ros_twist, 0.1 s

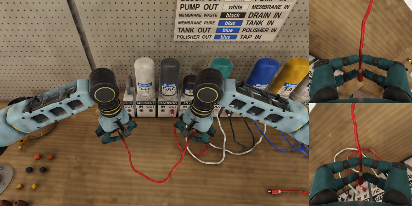R 410 -132 133, 1 -1 -100, 61 79 0, 2, tips 19 -8 109, 19 9 109, -19 14 108, -19 -13 108. L 410 122 134, 1 1 -100, -59 80 0, 2, tips 19 8 109, 19 -9 109, -19 -13 108, -19 13 108. Base. Head 0 45. Camera 135 0 570, 71 0 -71, 0 -100 0

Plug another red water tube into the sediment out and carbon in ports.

right_twist: {linear: {x: 0.045, y: -0.035, z: -0.003}, angular: {x: -0.01, y: -0.08, z: 0.40}}
right_gripper: {position: 0.000}
right_thumb: {thumb_x: 0.000, thumb_y: 0.000, thumb_z: 0.000}
right_index: {index_x: 0.000, index_y: 0.000, index_z: 0.000}
right_middle: {middle_x: 0.000, middle_y: 0.000, middle_z: 0.000}
right_ring: {ring_x: 0.000, ring_y: 0.000, ring_z: 0.000}
left_twist: {linear: {x: 0.057, y: -0.076, z: -0.009}, angular: {x: -0.01, y: -0.08, z: -0.42}}
left_gripper: {position: 0.000}
left_thumb: {thumb_x: 0.000, thumb_y: 0.000, thumb_z: 0.000}
left_index: {index_x: 0.000, index_y: 0.000, index_z: 0.000}
left_middle: {middle_x: 0.000, middle_y: 0.000, middle_z: 0.000}
left_ring: {ring_x: 0.000, ring_y: 0.000, ring_z: 0.000}
cmd_vel: {linear: {x: 0.000, y: 0.000}, angular: {z: 0.00}}
head: {pan: 0.00, tilt: 0.00}
